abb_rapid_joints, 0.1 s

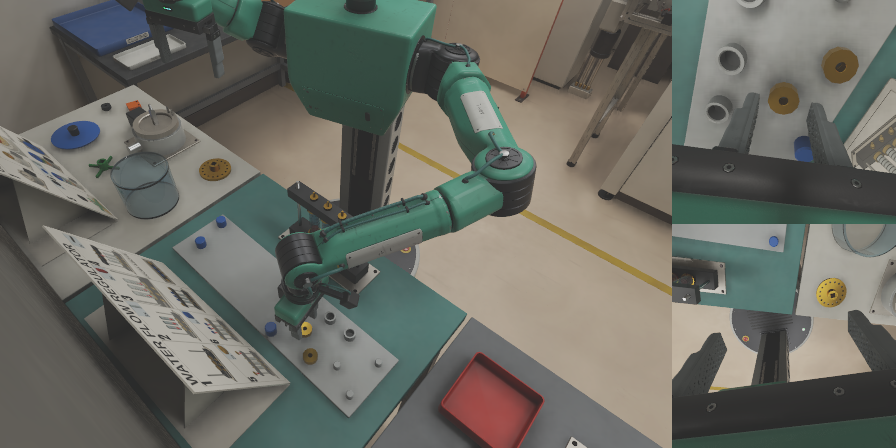R joints 136 39 -98 101 -51 103 -116, 471 -170 412, 0 0 -100, 0 -100 0, 110. L joints 95 29 -104 78 97 -79 132, 692 169 47, 0 0 -100, 99 -11 0, 44. Torso joints 594. Camera 1052 388 826, -60 -26 -75, -42 91 2
T_ROB_R: MoveAbsJ [135.8,38.9,-98.1,101.3,-51.0,103.3,-115.5], vmax, fine, tool0;
T_ROB_R: g_MoveTo 110.0;
T_ROB_L: MoveAbsJ [95.5,28.9,-104.4,78.1,97.1,-79.3,131.9], vmax, fine, tool0;
T_ROB_L: g_MoveTo 43.7;
Set_torso [594.1];

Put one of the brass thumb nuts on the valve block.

T_ROB_L: MoveAbsJ [95.2,28.8,-104.5,78.0,96.9,-79.0,131.9], vmax, fine, tool0;
